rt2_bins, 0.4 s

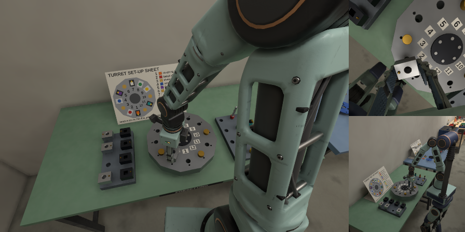R 318 154 125, 0 0 -100, 96 -28 0, 52. Base. Camera -2 138 724, 65 2 -76, 3 -100 0

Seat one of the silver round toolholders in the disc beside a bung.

0 127 129 122 128 128 128 181 128 128 128
